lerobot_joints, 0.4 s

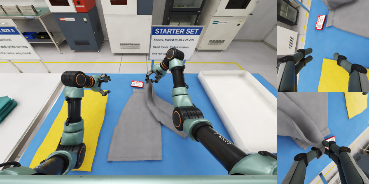R joints 46 -6 70 26 -105 -57, 646 -71 118, 11 50 -86, 31 80 51, 0, tips 0 -6 146, 12 5 147, -12 5 148. L joints 19 8 116 26 -97 12, 580 192 139, 56 -32 -76, -82 -10 -56, 55, tips 0 37 146, 12 -36 147, -12 -36 147. Torso joints 659. Base. Head 0 50. Camera 131 1 616, 64 0 -77, 0 -100 0
{"right_j1.pos": 46.4, "right_j2.pos": -6.1, "right_j3.pos": 69.5, "right_j4.pos": 26.3, "right_j5.pos": -105.1, "right_j6.pos": -56.9, "right_grip.pos": 0, "right_thumb_x.pos": 0.0, "right_thumb_y.pos": -6.0, "right_thumb_z.pos": 146.3, "right_index_x.pos": 11.5, "right_index_y.pos": 5.2, "right_index_z.pos": 146.9, "right_middle_x.pos": -11.5, "right_middle_y.pos": 5.2, "right_middle_z.pos": 147.7, "left_j1.pos": 18.8, "left_j2.pos": 7.8, "left_j3.pos": 116.4, "left_j4.pos": 26.1, "left_j5.pos": -96.9, "left_j6.pos": 12.2, "left_grip.pos": 44, "left_thumb_x.pos": 0.0, "left_thumb_y.pos": 36.5, "left_thumb_z.pos": 145.7, "left_index_x.pos": 11.5, "left_index_y.pos": -35.7, "left_index_z.pos": 146.7, "left_middle_x.pos": -11.5, "left_middle_y.pos": -35.5, "left_middle_z.pos": 146.6, "t1.pos": 658.7, "forward.pos": 0.0, "left.pos": 0.0, "turn_left.pos": 0.0, "pan.pos": 0.1, "tilt.pos": 50.1}

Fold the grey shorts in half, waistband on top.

{"right_j1.pos": 45.1, "right_j2.pos": 2.1, "right_j3.pos": 75.0, "right_j4.pos": 37.7, "right_j5.pos": -106.7, "right_j6.pos": -53.3, "right_grip.pos": 0, "right_thumb_x.pos": 0.0, "right_thumb_y.pos": 18.6, "right_thumb_z.pos": 131.8, "right_index_x.pos": 11.5, "right_index_y.pos": -13.1, "right_index_z.pos": 137.5, "right_middle_x.pos": -11.5, "right_middle_y.pos": -15.2, "right_middle_z.pos": 137.4, "left_j1.pos": 18.8, "left_j2.pos": 7.8, "left_j3.pos": 116.4, "left_j4.pos": 26.0, "left_j5.pos": -96.9, "left_j6.pos": 12.2, "left_grip.pos": 44, "left_thumb_x.pos": 0.0, "left_thumb_y.pos": 36.8, "left_thumb_z.pos": 145.8, "left_index_x.pos": 11.5, "left_index_y.pos": -35.9, "left_index_z.pos": 146.7, "left_middle_x.pos": -11.5, "left_middle_y.pos": -35.7, "left_middle_z.pos": 146.6, "t1.pos": 658.7, "forward.pos": -0.1, "left.pos": 0.0, "turn_left.pos": 0.0, "pan.pos": 0.1, "tilt.pos": 50.1}
